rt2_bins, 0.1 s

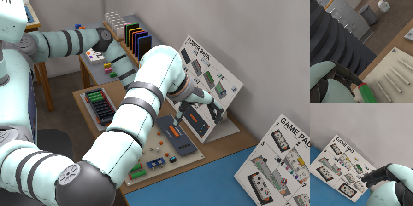R 478 -223 489, 0 0 -100, 100 0 0, 81, tips 13 -10 103, 18 89 104, 3 89 105. L 350 200 19, 0 0 -100, 98 21 0, 42, tips 13 -1 105, 13 -75 106, 5 -37 61. Base. Camera 217 -818 1064, 20 75 -63, 97 -24 2

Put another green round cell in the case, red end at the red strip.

0 128 128 128 128 128 128 0 128 128 128 128 128 128 128 128 128 128 128 128 128 128 128 172 128 127 128 128 129 128 128 128 128 128 128 128
